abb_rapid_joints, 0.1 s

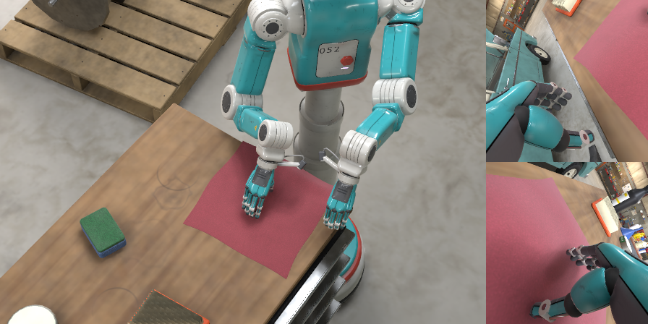R joints 16 21 -7 116 -3 -98 41, 353 -219 14, 2 -2 -100, 83 -56 3, 63, tips 13 -7 81, 14 69 82, 3 70 83, -8 70 80, -19 69 68. L joints 60 -10 -40 59 25 -73 8, 437 -83 62, 0 -1 -100, -83 56 -1, 42, tips 10 -5 82, 14 -57 83, 3 -57 83, -8 -57 80, -19 -58 72. Torso joints 495. Camera 1287 -394 1522, -57 8 -82, 16 99 -1
T_ROB_R: MoveAbsJ [16.0,20.8,-7.4,116.0,-3.5,-97.8,41.1], vmax, fine, tool0;
T_ROB_R: g_MoveTo 63.4;
T_ROB_R: Set_thumb [12.7,-6.9,81.0];
T_ROB_R: Set_index [13.9,69.4,82.1];
T_ROB_R: Set_middle [2.6,69.9,82.7];
T_ROB_R: Set_ring [-8.3,70.1,80.3];
T_ROB_R: Set_little [-18.6,68.6,67.6];
T_ROB_L: MoveAbsJ [60.2,-10.4,-39.9,59.2,24.8,-73.0,8.4], vmax, fine, tool0;
T_ROB_L: g_MoveTo 42.0;
T_ROB_L: Set_thumb [10.0,-4.9,82.4];
T_ROB_L: Set_index [13.9,-56.9,82.7];
T_ROB_L: Set_middle [2.7,-56.8,82.7];
T_ROB_L: Set_ring [-8.2,-57.4,80.4];
T_ROB_L: Set_little [-18.5,-58.2,71.7];
Set_torso [495.4];

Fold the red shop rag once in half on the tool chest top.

T_ROB_R: MoveAbsJ [16.0,21.1,-7.0,116.6,-3.1,-98.3,40.9], vmax, fine, tool0;
T_ROB_R: Set_thumb [11.3,-7.3,80.9];
T_ROB_R: Set_middle [2.6,69.8,82.7];
T_ROB_L: MoveAbsJ [60.1,-10.4,-39.9,59.3,24.8,-73.1,8.4], vmax, fine, tool0;
T_ROB_L: g_MoveTo 42.4;
T_ROB_L: Set_thumb [10.1,-4.5,82.3];
T_ROB_L: Set_index [13.9,-56.4,83.0];
T_ROB_L: Set_middle [2.7,-57.3,82.7];
T_ROB_L: Set_ring [-8.3,-57.3,80.4];
